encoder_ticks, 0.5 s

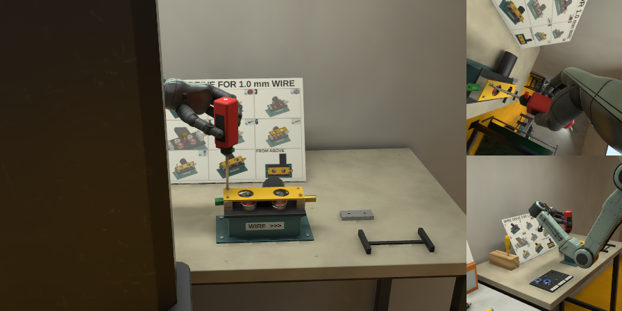R joints -1 20 112 -80 -107 -27, 476 -225 256, -65 -65 -38, 72 -70 -3, 36, tips 18 27 149, 27 82 150, 5 82 149, -17 82 145. Torso joints 669. Base. Camera -636 -134 699, 91 -9 -42, -10 -99 -1
2042,2275,3325,1143,831,1739,36,18,27,149,27,82,150,5,82,149,-17,82,145,669,0,0,2048

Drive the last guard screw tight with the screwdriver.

2042,2286,3333,1140,824,1717,21,20,62,138,28,63,145,6,73,146,-16,76,144,669,0,0,2048
